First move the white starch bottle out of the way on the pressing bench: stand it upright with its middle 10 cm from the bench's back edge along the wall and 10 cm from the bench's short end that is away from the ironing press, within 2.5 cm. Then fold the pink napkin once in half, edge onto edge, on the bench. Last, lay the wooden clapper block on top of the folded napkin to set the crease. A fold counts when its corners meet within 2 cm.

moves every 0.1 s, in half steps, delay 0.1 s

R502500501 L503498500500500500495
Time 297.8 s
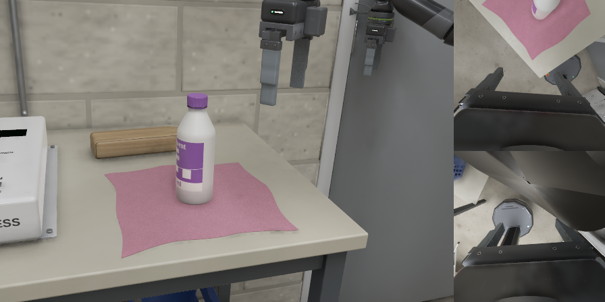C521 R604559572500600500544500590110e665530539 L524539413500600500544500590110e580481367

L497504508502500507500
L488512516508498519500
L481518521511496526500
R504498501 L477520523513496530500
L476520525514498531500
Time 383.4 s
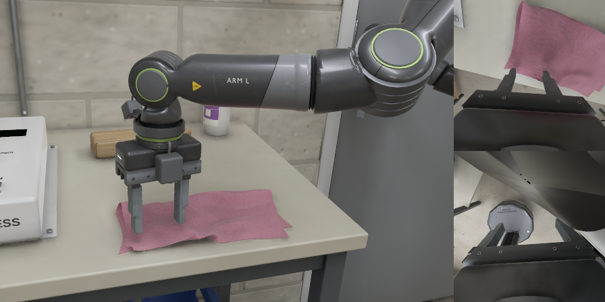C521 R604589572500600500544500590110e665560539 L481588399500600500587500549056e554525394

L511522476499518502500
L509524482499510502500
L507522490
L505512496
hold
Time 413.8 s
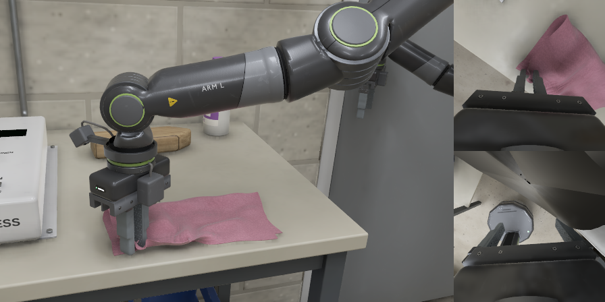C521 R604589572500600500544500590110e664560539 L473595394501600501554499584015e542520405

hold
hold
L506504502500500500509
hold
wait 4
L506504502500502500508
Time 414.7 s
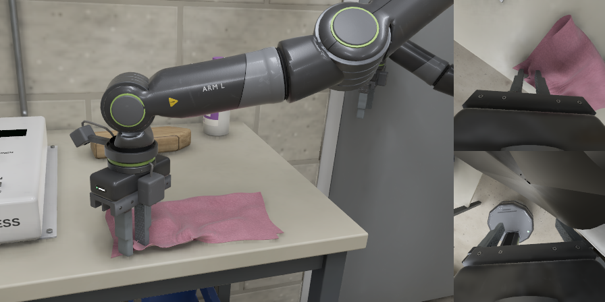C521 R604589572500600500544500590110e664560539 L473595394500600501554499584023e543520405

L504504501
L502504497500500500508
L502504494
L502504494500500500508
L500504493
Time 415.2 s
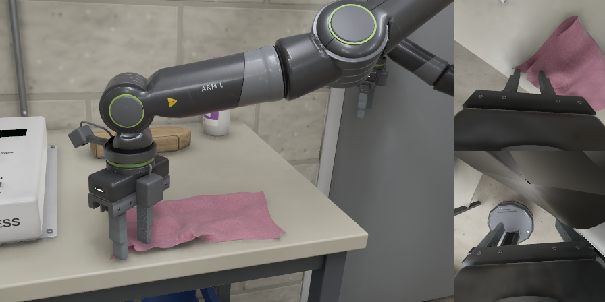C521 R604589572500600500544500590110e664560539 L472595393500600501554499584039e542519405

L500504493
L500504493
L500500493
L502488494
L504472498497500500500
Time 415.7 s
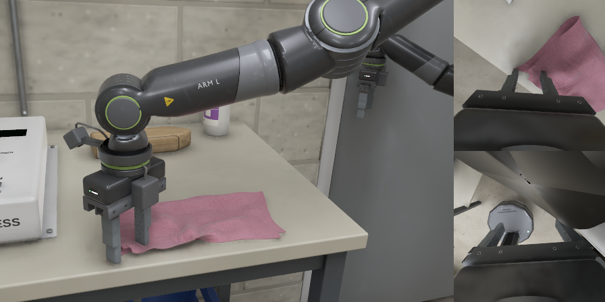C521 R604589572500600500544500590110e664560539 L471595391500600501554499584046e539516407

L504464501
L507466500
L506478502499500502500
hold
hold
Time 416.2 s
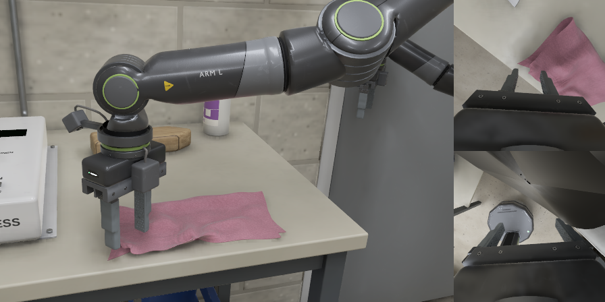C521 R604589572500600500544500590110e665560539 L471588391500600500554501584046e543518401

hold
hold
L503496502500488500482
L503496502500474500500
L503498502500466500500
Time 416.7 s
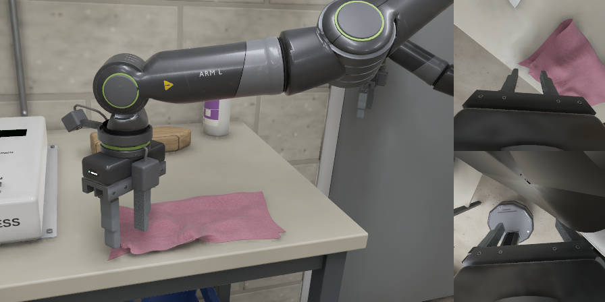C521 R604589572500600500544500590110e665560539 L471588391500600500551501586046e543518402

L503498502500464500500
L502498504502464501500
L504498505502464501500
L505498504500464500500
L503498502500464500500
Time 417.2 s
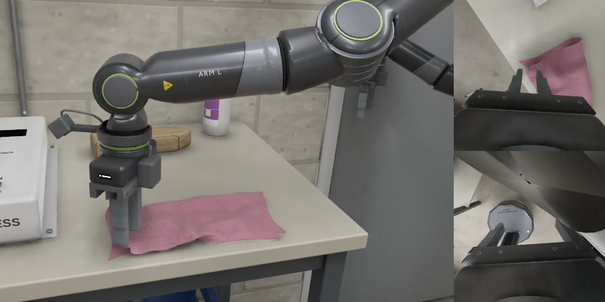C521 R604589572500600500544500590110e665560539 L471588392500600500519500598028e543518402

L503498502502464501500
L503498502502464501500
L503496502500464500500
L503496502500464500500
L505500504500464500500
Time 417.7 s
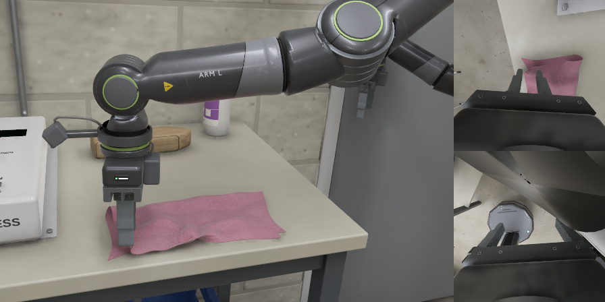C521 R604589572500600500544500590110e665560539 L471588392499600501484499599028e543518402

L503504502502464501500
L503512502502474501500
L503520502500486500500
L503526502500494500500
L502522501
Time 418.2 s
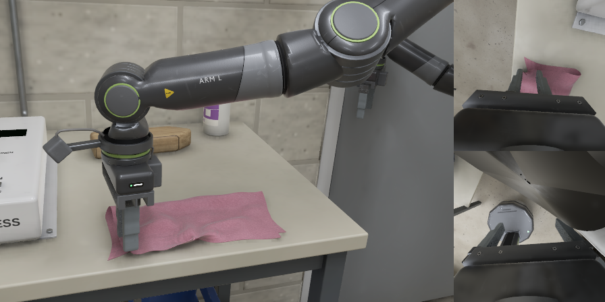C521 R604589572500600500544500590110e665560539 L471592392499600501458499591028e542518404

L503512502
L506504502
hold
L506504502500500500494
hold
hold
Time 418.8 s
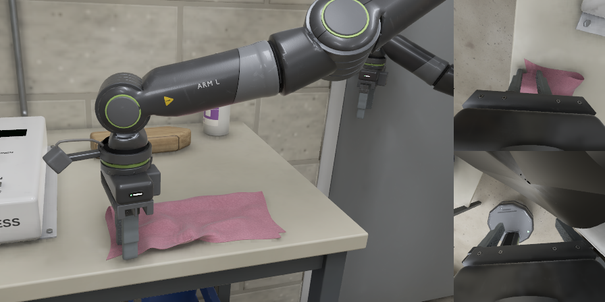C521 R604589572500600500544500590110e665560539 L471594392499600501457499590029e540517407

hold
hold
hold
L506504502500500500494
L505504504
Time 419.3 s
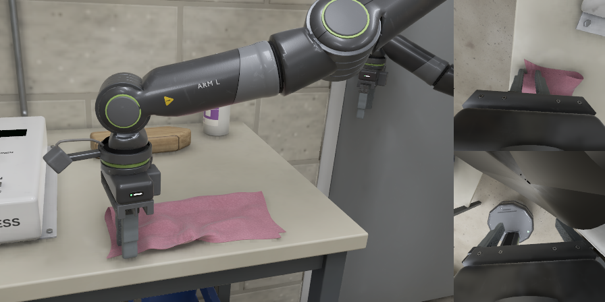C521 R604589572500600500544500590110e664560539 L471594392499600501457499590023e540517407

L504504505500500500493
L502504507
L504504508
L503504510
L503504510
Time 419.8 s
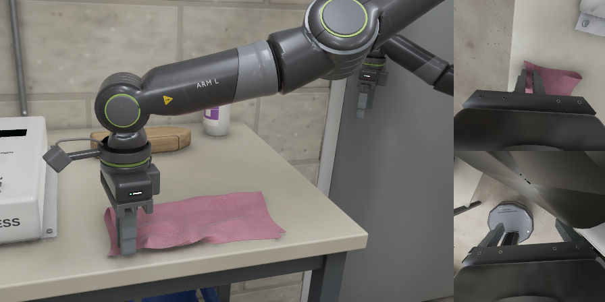C521 R604589572500600500544500590110e664560539 L470595393499600501457499590012e539517407

hold
hold
hold
L505504504500500500506
hold
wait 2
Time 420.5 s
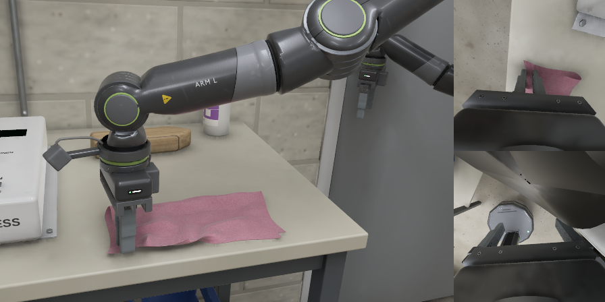C521 R604589572500600500544500590110e664560539 L470595394499600501457499590012e539517408

hold
hold
L507504500500502500506
L507504498
L508504496501500498506
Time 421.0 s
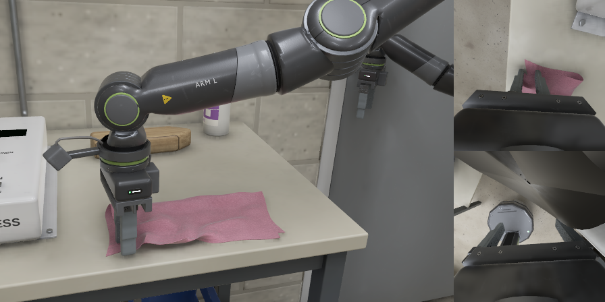C521 R604589572500600500544500590110e664560539 L470595394499600501457499590023e539517408

L509504494
L509504494500500500500
L510504493
L510494493
L508478496498500499500
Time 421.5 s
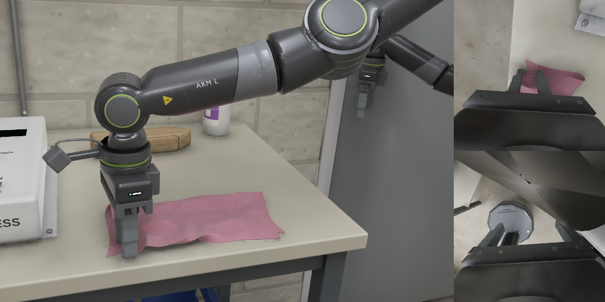C521 R604589572500600500544500590110e664560539 L470594393499600501457498590029e539517407

L506466499497500500500
L506462502497500500500
L506470502
L503484502
hold
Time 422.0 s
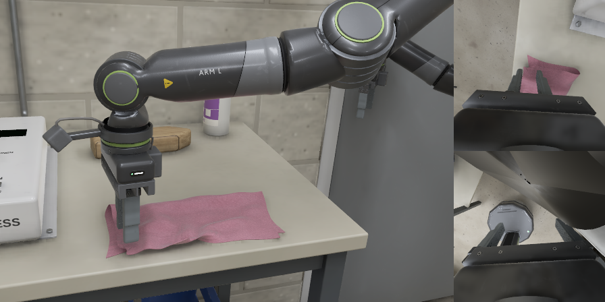C521 R604589572500600500544500590110e665560539 L471587392499600500457500590029e543518402

hold
hold
L496504492498492509483
L488510483495486516500
L488514483495486516500
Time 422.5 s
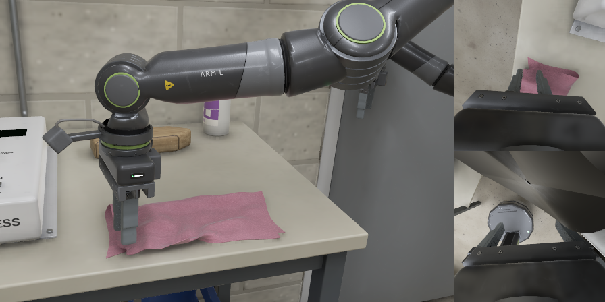C521 R604589572500600500544500590110e665560539 L470589391495600498453499588029e543518401

L490514490498488513500
L496516495
L501516498499498504500
L502514501
L504512501500500500506
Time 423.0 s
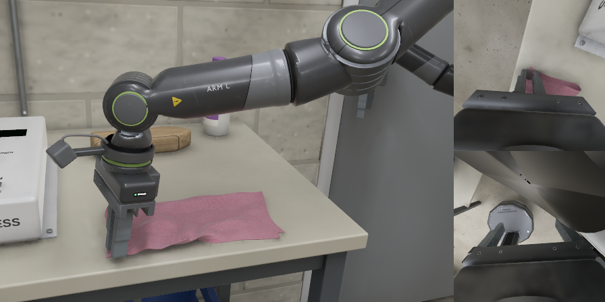C521 R604589572500600500544500590110e665560539 L468594389487599496447497585012e545520401

L504506501
L504504501
hold
hold
hold
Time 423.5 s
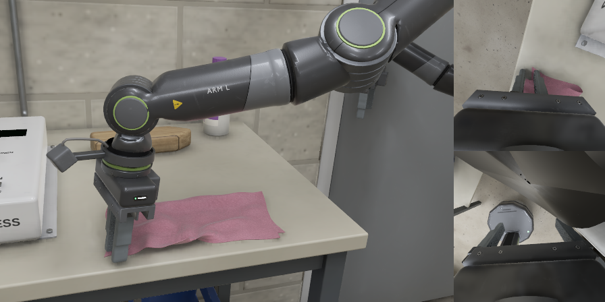C521 R604589572500600500544500590110e664560539 L467594389487599496447496585018e544520403

L504504501500500500505
L506504499498496499500
L506504499498494499506
L508504499498494499500
L508504499498494499505
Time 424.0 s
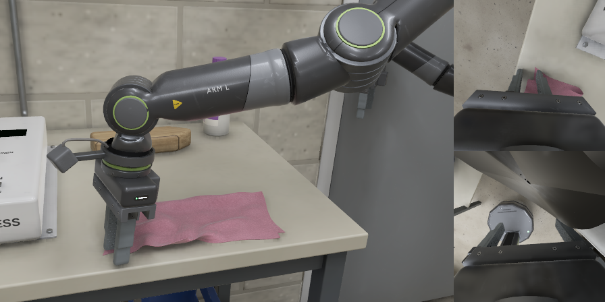C521 R604589572500600500544500590110e664560539 L468594388488599496445497583029e544520403

L508504499498496499500
L507504500498496499500
L507504498498496499500
hold
hold
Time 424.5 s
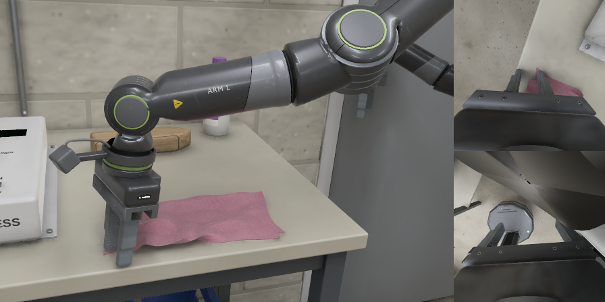C521 R604589572500600500544500590110e664560539 L468594388488599495442498581034e544520402

L507490500
L506478502498500499479
L503472510500500500500
L501476518502500501500
L504486515
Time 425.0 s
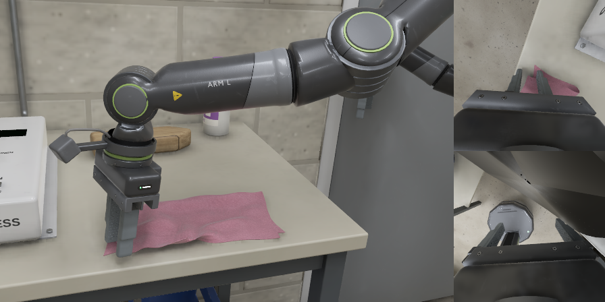C521 R604589572500600500544500590110e664560539 L468591389489599495442498581023e546521400

L504494505502500501500
hold
L503498500
hold
hold
L503504502500510500500
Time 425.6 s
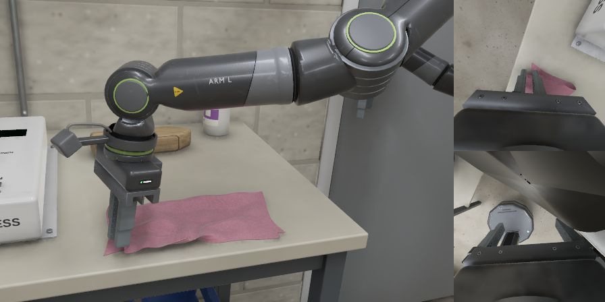C521 R604589572500600500544500590110e665560539 L468590390488599495442497581013e547521399

L503512502500518500500
L500514503499516502500
L502514501499510502500
L503512502
L503510502500500500505
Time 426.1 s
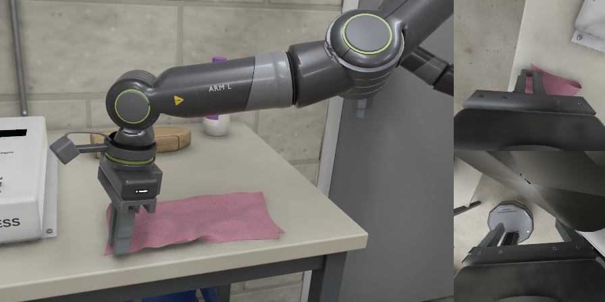C521 R604589572500600500544500590110e665560539 L468593391487599496451497587013e546521401

L504506501
hold
hold
hold
hold
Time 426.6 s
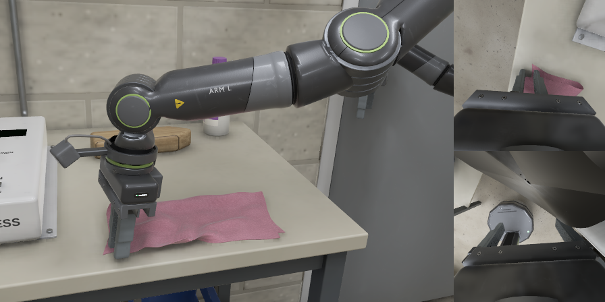C521 R604589572500600500544500590110e664560539 L468594391487599496451497587018e545521402

L504506501500500500506
L504506501500498500500
L506504499498494499506
L507504498498494499500
L507504498498494499505
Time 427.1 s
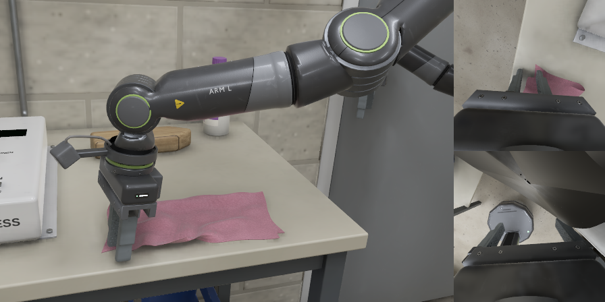C521 R604589572500600500544500590110e664560539 L468594390488599496450497586029e545521402

hold
L507504498498496499500
L508504496498496499500
hold
hold
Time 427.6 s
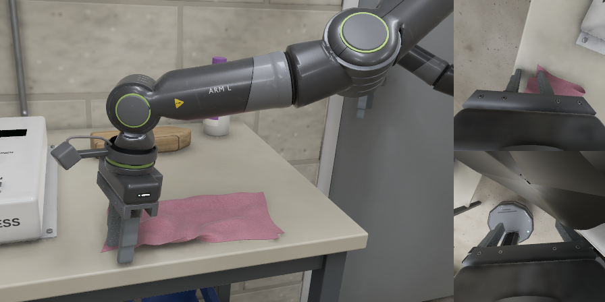C521 R604589572500600500544500590110e664560539 L468594390488599495447498585035e545521402

hold
L507488500498494499500
L506472502500490497505
L502470507501482498500
L502478514502472497500
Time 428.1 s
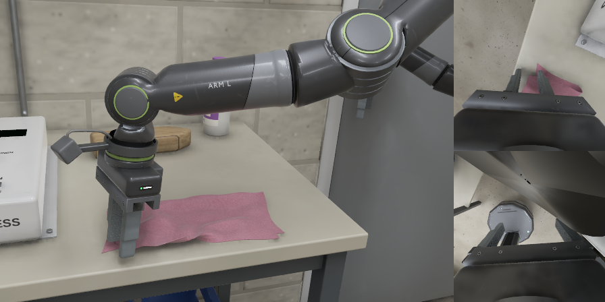C521 R604589572500600500544500590110e664560539 L469591390490599495442498581034e546521401

L502488517502466494500
L501490518502466494500
L502492514504470495500
L502494511502476497500
L504496508501486498500
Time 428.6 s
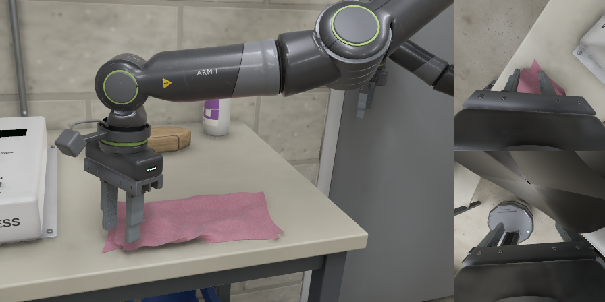C521 R604589572500600500544500590110e665560539 L468589394496600495421500561040e543519404

hold
L504496501
hold
L504498501500502500496
L510506507504506498500
L513516512508510496500
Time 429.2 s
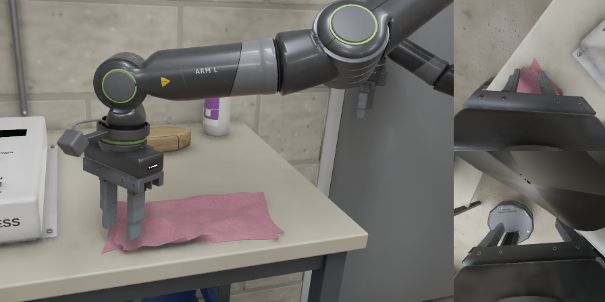C521 R604589572500600500544500590110e665560539 L468589394497600495419500558040e542519404

L512520511508508496500
L508518506
L505516504
L503514502
L504506501
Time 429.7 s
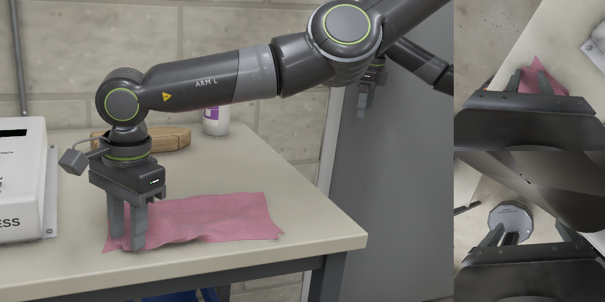C521 R604589572500600500544500590110e665560539 L470594396499600500422499562036e540519407

L506504499498500499490
L504504501498500499490
hold
L506504499500500500503
L506504499500500500494
